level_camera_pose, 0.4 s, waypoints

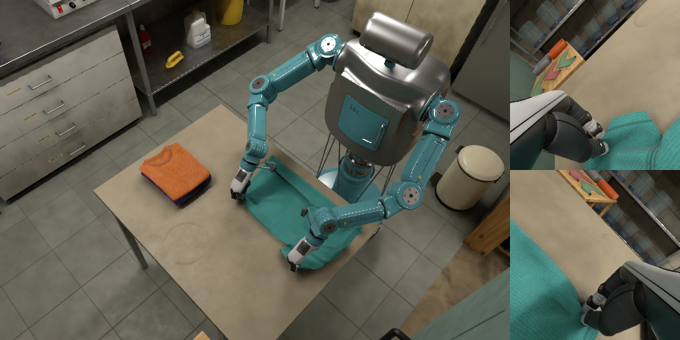R -23 1361 829, 0 100 1, -66 1 -75, 0, tips 15 37 125, 21 47 124, 8 49 125. L 175 1354 552, 0 100 0, 70 0 72, 0, tips 14 -38 125, 21 -52 126, 2 -49 125. Base. Camera 1381, 2 82 57, 100 -2 0
R494840457500600501434501425000t500500500i500500500m500500500 L544838388500600500570500572000t500500500i500500500m500500500 B500500500

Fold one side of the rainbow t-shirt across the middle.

R496834459500600500434500425000t504532485i497480489m497490494 L548827392500600500570500571000t504465483i498522489m503509495 B500499500
